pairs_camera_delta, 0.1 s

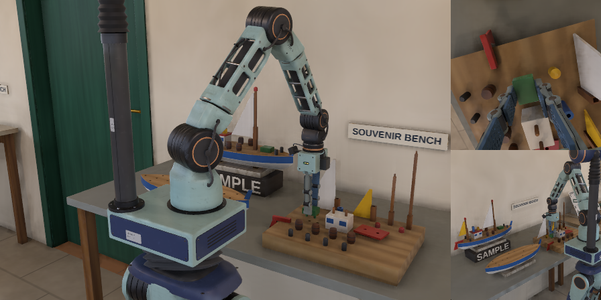R 272 176 1456, 2 97 26, 57 -22 79, 35. Base. Camera 609, -1 -96 -26

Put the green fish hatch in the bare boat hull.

position x=-32 y=-23 z=+18 rotation rx=-0.1 ry=+0.0 rz=+0.0 grip=-9 | base forward=+0 left=+0 turn_left=+0.0
